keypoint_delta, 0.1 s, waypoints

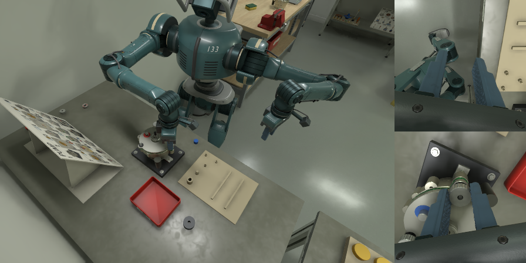R -62 636 456, 0 100 0, 2 0 -100, 25. L 309 596 487, 0 100 1, -77 1 -64, 32. Base. Camera 777, 5 77 63, 100 -6 0

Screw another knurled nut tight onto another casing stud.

R500502501516500505484500491 L501500500 B500500500
